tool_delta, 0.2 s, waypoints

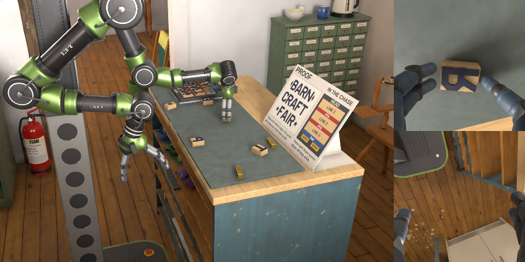R -177 780 1203, 27 96 5, 95 -27 17, 126, tips 0 -75 146, 12 74 147, -12 74 147. L 131 840 1766, -1 100 0, 13 0 99, 58, tips 0 38 145, 12 -37 147, -12 -37 146. Base. Camera 876, 0 47 89, 100 1 0

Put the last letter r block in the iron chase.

R500500500499500500500i500500500m500500500 L500500499500500500492t500496500i500505500m500505500 B500500500
